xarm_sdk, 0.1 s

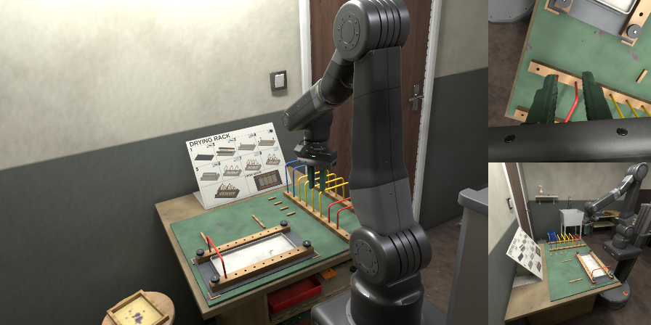R 420 -81 216, 0 1 -100, 89 45 1, 26. Base. Camera -362 469 690, 86 -35 -37, -41 -91 -10
arm.set_servo_cartesian([420.5, -81.1, 216.1, 179.4, -0.6, 116.9])
arm.set_gripper_position(198)
base.move(0.0, 0.0, 0.0)

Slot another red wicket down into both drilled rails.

arm.set_servo_cartesian([424.1, -143.4, 204.7, 180.1, 0.1, 105.9])
base.move(0.1, 0.0, 0.0)
